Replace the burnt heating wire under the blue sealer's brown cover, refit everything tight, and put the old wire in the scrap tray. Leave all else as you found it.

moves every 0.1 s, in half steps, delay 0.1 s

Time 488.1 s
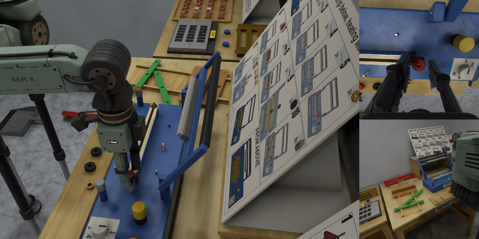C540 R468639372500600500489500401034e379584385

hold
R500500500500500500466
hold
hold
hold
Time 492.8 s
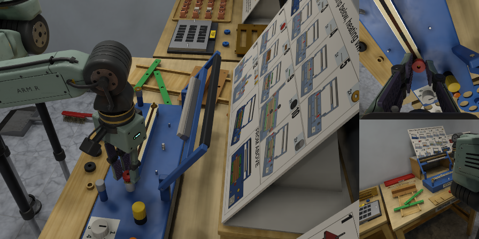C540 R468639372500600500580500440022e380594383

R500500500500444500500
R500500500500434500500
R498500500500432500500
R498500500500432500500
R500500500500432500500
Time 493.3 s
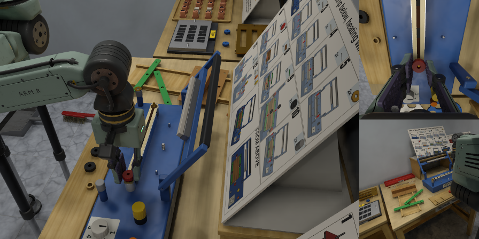C540 R468639372500600500600500490022e381597383

R500500500500432500500
R500500500500432500500
R498500500500432500500
R498500500500432500500
R498500500500432500500
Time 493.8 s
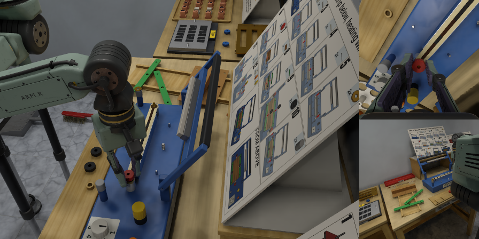C540 R468639372500600500585500553022e382601382

R500500500500436500500
R500500500500462500500
R500500500500486500500
hold
hold
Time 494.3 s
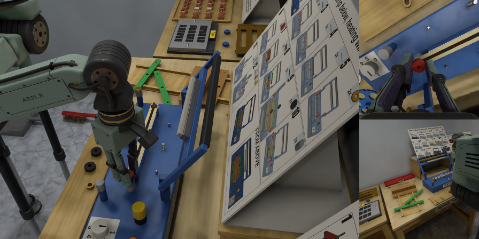C540 R468639372500600500560500580022e382604382

hold
R500498500e496492501
hold
R500500500
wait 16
R500500500500500500515
R500500500500500500513
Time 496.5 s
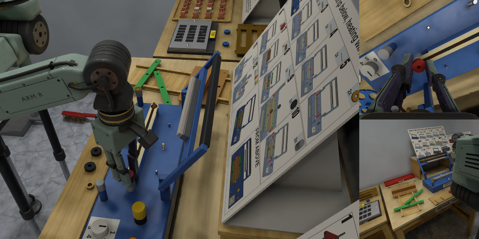C540 R468639372500600500560500580022e382603382

hold
hold
hold
hold
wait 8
R500500500500508500500
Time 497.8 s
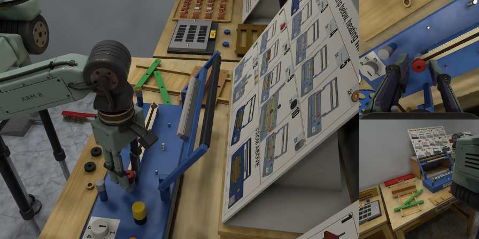C540 R468639372500600500560500580036e382603382

R500500500500530500500
R500500500500552500500
R500500500500560500500
R500500498500560500500
R500500498500562500500
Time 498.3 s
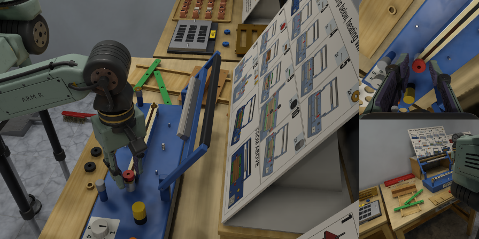C540 R468639372500600500586500551036e382603382

R500500500500562500500
R500500500500560500500
R500500500500560500500
R500500500500560500500
R500500500500560500500
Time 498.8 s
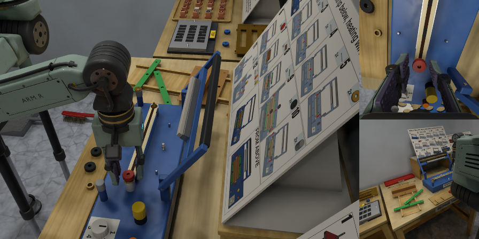C540 R468639372500600500600500495036e382604382

R500500500500560500500
R500500500500562500500
R500500500500562500500
R500500500500560500500
R500500498500560500500
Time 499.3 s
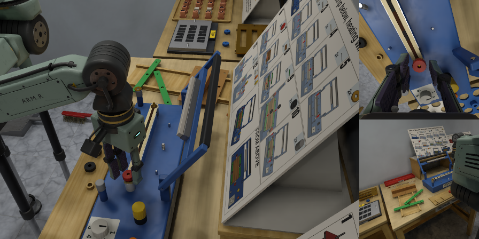C540 R468639372500600500581500441036e382604382

R500500498500560500500
R500500500500560500500
R500500500500560500500
R500500500500562500500
R500500500502562500500
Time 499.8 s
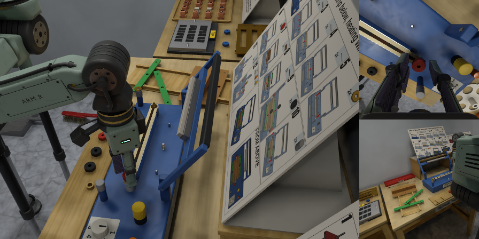C540 R468639372500600500536500407036e382605382

R502500502502560500500
R502500502500562500500
R500500500500562500500
R498500500500562500500
R500500500500560500500
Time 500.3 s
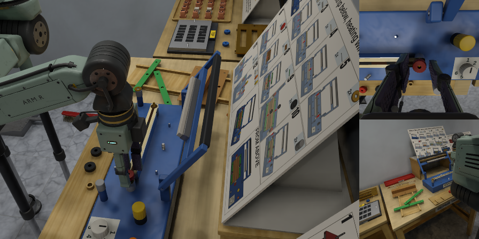C540 R468639372501600501478501402036e383606382

R500500500500560500500
R500500500500554500500
R500500500500530500500
hold
hold
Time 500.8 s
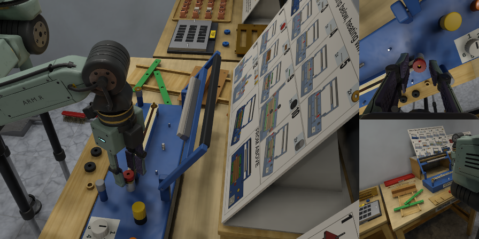C540 R468639372501600500439501420036e383606382

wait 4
R498500500500500500464
hold
R500500500
hold
hold
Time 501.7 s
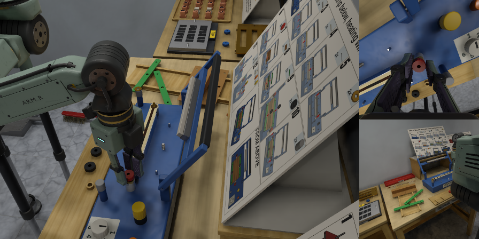C540 R468639372501600500440501420023e382606382

hold
hold
hold
hold
hold
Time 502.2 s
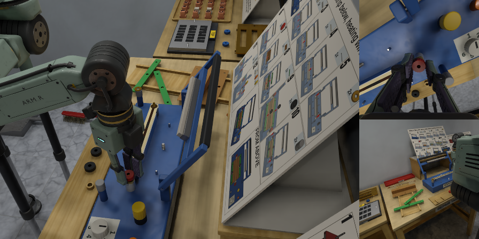C540 R468639372501600500440500420022e382606382

R500500500
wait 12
R500500500500490500500
R500500500500460500500
R500500500500434500500
R500500500500424500500
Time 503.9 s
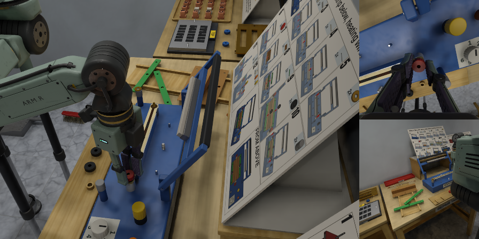C540 R468639372501600500457500410022e383607382

R500500500500420500500
R500500500500420500500
R500500500500422500500
R500500500500422500500
R500500500500422500500
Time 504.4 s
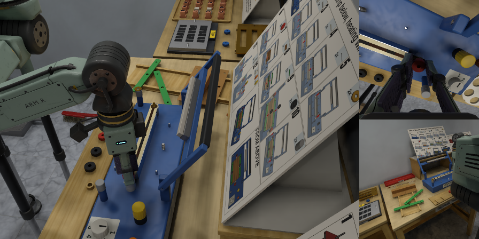C540 R468639372500600501530500405022e384609381

R500500500500420500500
R500500500500422500500
R500500502500422500500
R500500502500422500500
R500500500500422500500
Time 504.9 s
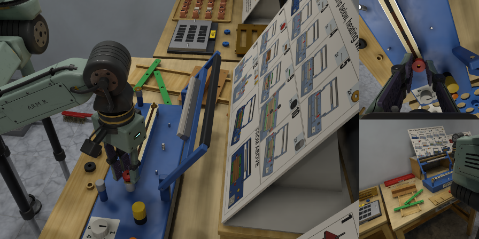C540 R468639372500600501587500450022e385611381

R500500500500422500500
R500500500500422500500
R500500500500422500500
R500500500500422500500
R500500500500422500500
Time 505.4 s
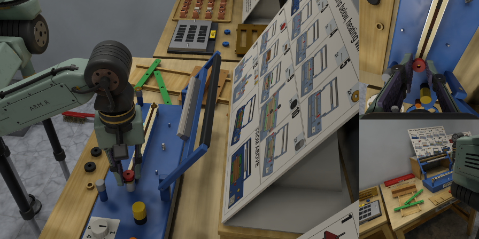C540 R468639372499600500597501523022e386613381

R500500500500422500500
R500500500500422498500
R500500500500432498500
R500500500500462500500
hold
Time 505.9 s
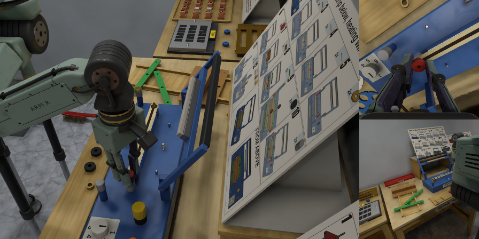C540 R468639372499600500561500579022e386614381

hold
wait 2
R500498500e498490500
hold
R500500500
hold
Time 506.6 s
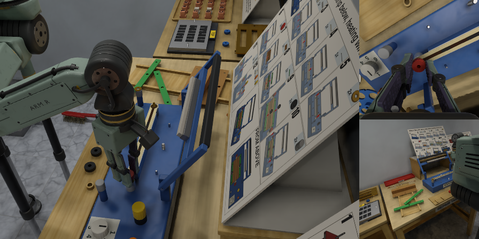C540 R468639372499600500560500580022e386613381

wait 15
R500500500500500500515
R500500500500500500513
hold
hold
hold
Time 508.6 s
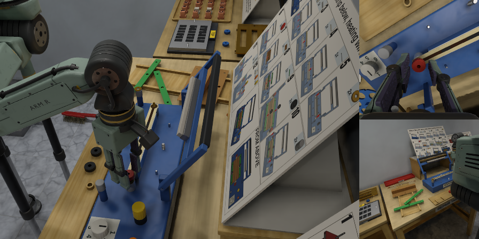C540 R468639372499600500560501580036e386613381

hold
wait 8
R500500500500514500500
R500500500500538500500
R500500500500556500500
R500500500500562500500
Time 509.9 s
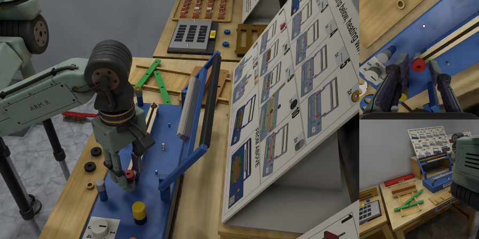C540 R468639372499600500574500567035e386613381

R500500500500560500500
R498500500500560500500
R498500500500560500500
R500500500500560500500
R502500500500562500500
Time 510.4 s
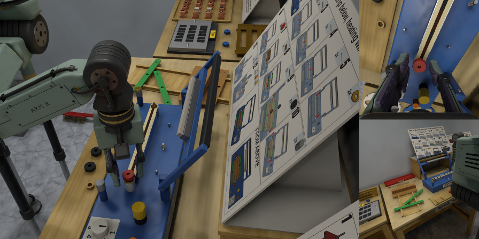C540 R468639372500600500599500515035e387615382

R500500500500562500500
R500500500500560500500
R500500500500560500500
R500500500500560500500
R498500500500562500500
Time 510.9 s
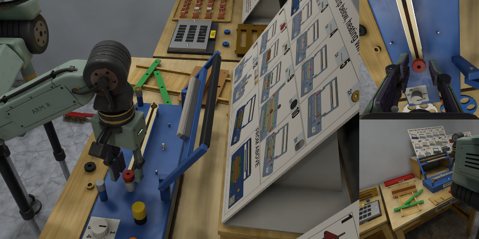C540 R468639372500600501591500458035e387617382

R498500500502560500500
R500500500502560500500
R500500500500560500500
R500500500500560500500
R500500500500560500500
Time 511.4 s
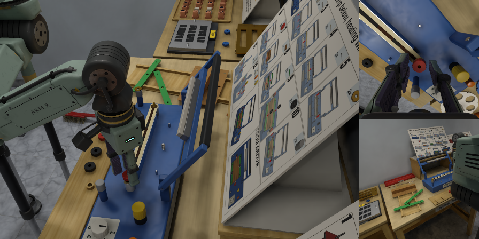C540 R468639372500600501553501415035e387617382

R500500500500562500500
R500500500500560500500
R500500500500560500500
R500500500500560500500
R500500500500562500500
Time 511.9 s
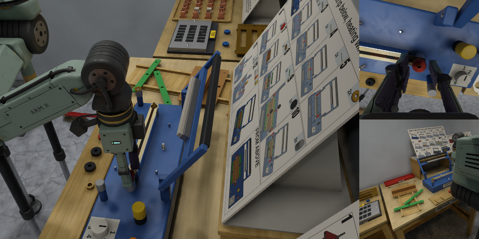C540 R468639372501600501498501400035e387617382

R500500500500560500500
R500500500502560500500
R500500498502560500500
R500500498500546500500
R500500500500522500500
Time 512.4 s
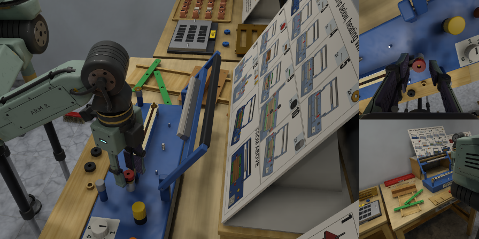C540 R468639372501600501444501417035e387618382

hold
hold
hold
R500500502
hold
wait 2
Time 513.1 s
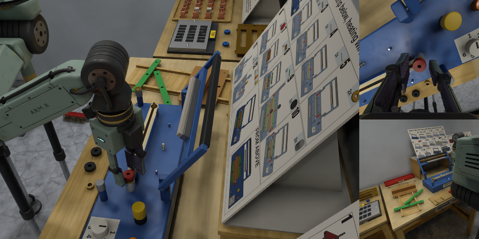C540 R468639372501600501440501420035e387618382

R500500500500500500464
hold
hold
hold
R502500500
hold
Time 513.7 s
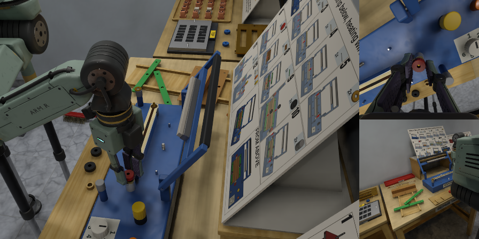C540 R468639372501600501440501420023e387618382

hold
hold
hold
R500500500
hold
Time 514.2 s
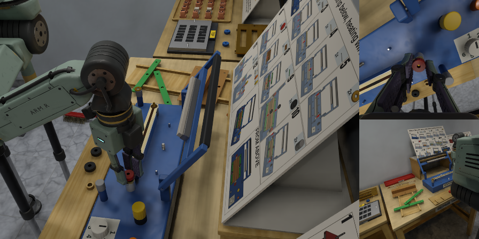C540 R468639372501600501440501420022e387618382

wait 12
R500500500500482500500
R500500500500450500500
R500500500500430500500
R500500500500422500500
R500500500498422500500
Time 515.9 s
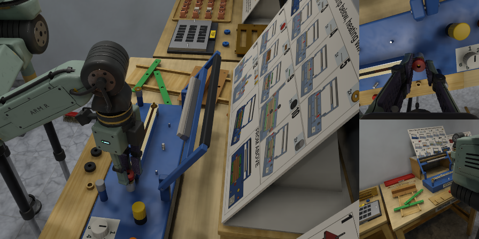C540 R468639372501600501468501405022e387617382

R502500500498420500500
R502500500500422500500
R502500500500422500500
R500500500500422500500
R500500500500420500500
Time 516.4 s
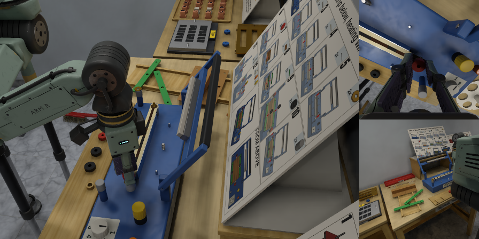C540 R468639372500600501541501409022e387617382

R500500500500420500500
R500500500500420500500
R500500500500422500500
R500500500500422500500
R500500500500424498500
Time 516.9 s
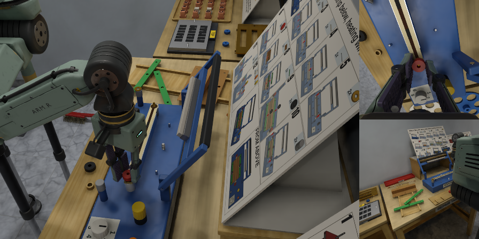C540 R468639372499600501592501462022e388616382

R500500500500420498500
R500500500500422500500
R500500500498422500500
R500500500500422498500
R500500500500422498500
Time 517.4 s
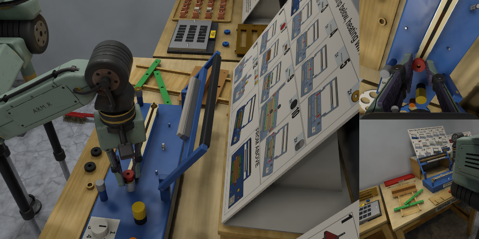C540 R468639372499600500594501534022e388616382

R500500500500422500500
R500500500500440500500
R500500500500470500500
hold
hold
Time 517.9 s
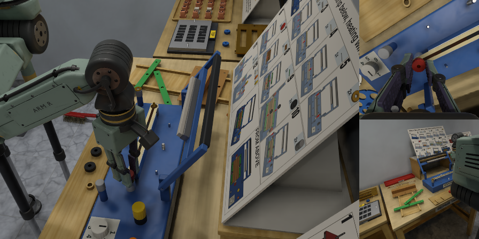C540 R468639372499600500560501580022e388616382

hold
hold
Re496492499
R500498500
Re496484499
R500500500e500500500
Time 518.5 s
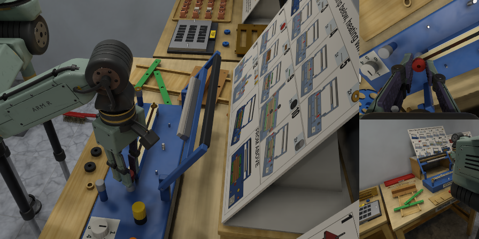C540 R468639372499600500560501580022e387615381

hold
hold
hold
hold
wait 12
R500500500500500500515
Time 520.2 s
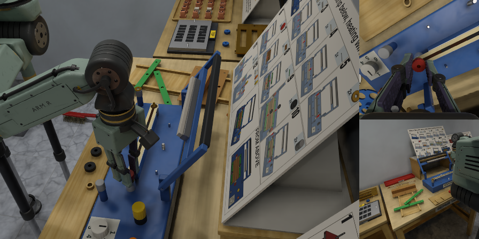C540 R468639372499600500560501580022e387615381

R500500500500500500513
hold
hold
hold
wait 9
R500500500500506500500
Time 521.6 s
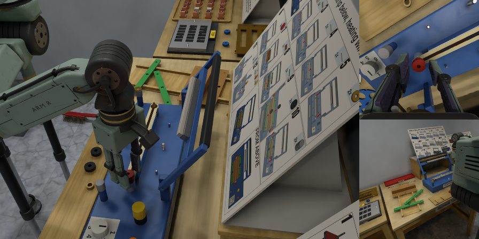C540 R468639372499600500560501580036e387615381

R500500500500528500500
R500500500500550500500
R500500500500560500500
R498500500500560500500
R498500500500562500500
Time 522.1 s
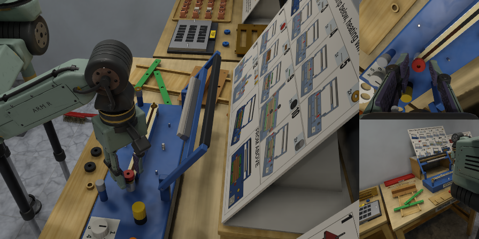C540 R468639372499600500582500557035e388616381

R498500500500560500500
R500500500500560500500
R500500500500560500500
R500500500500560500500
R500500500500560500500
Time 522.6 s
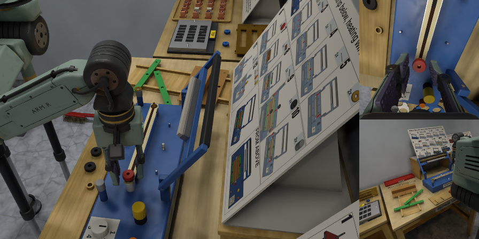C540 R468639372500600501600500502035e387616382

R500500500500560500500
R500500500500560500500
R500500500500560500500
R500500500500562500500
R500500500502562500500
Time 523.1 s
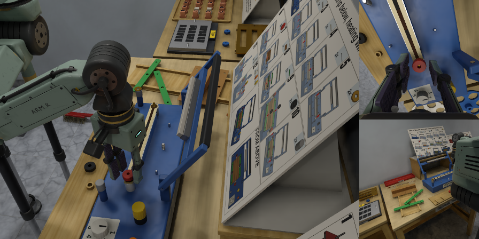C540 R468639372500600501585500447035e387617382

R500500500502560500500
R500500500500560500500
R500500500500562500500
R500500500500562500500
R500500500500560500500
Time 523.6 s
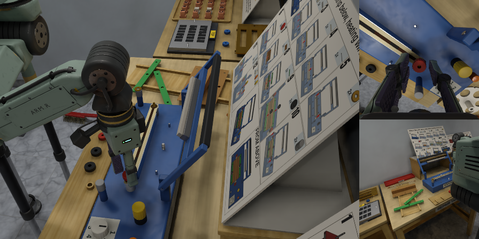C540 R468639372501600501542501409035e387617382

R500500500500560500500
R500500500500560500500
R500500500500560500500
R500500500500560500500
R500500500500560500500
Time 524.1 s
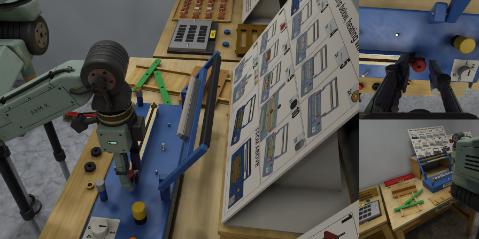C540 R468639372501600501485501401035e387618382

R500500500502560500500
R500500500502556500500
R500500500500532500500
hold
R500500500500502500500
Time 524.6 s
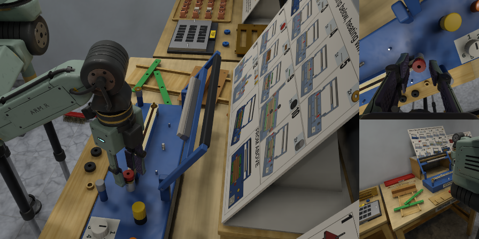C540 R468639372501600500440501420035e387618382

hold
hold
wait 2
R500500500500498500464
hold
hold
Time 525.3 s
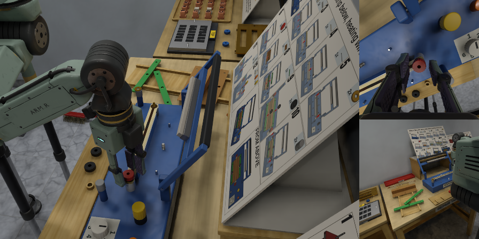C540 R468639372501600500440501420035e387618382

hold
hold
hold
hold
hold
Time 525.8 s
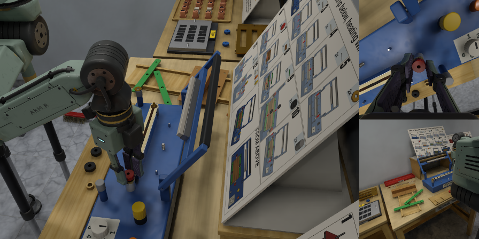C540 R468639372501600500440501420023e387618382

hold
hold
hold
hold
hold
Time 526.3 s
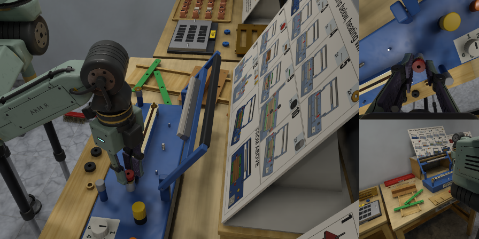C540 R468639372501600500440501420022e387618382

hold
hold
hold
hold
R500500500
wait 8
R500500500500494500500
R500500500500464500500
R500500500500436500500
R500500500500424500500
R500500500500422500500
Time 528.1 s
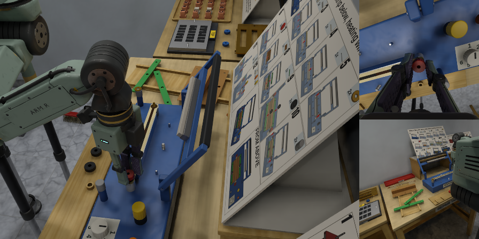C540 R468639372501600500462501407022e387618382

R500500500500422500500
R500500500500420500500
R500500500500422500500
R500500500500424500500
R500500500500420500500
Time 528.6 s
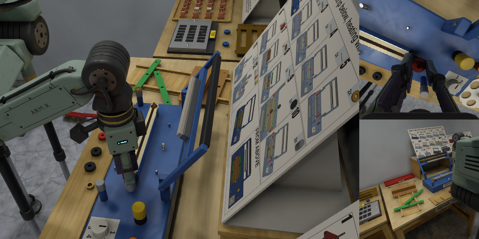C540 R468639372501600501535501406022e387617382

R500500500500422500500
R500500500500420500500
R500500500500422500500
R500500500500422500500
R500500500500422500500
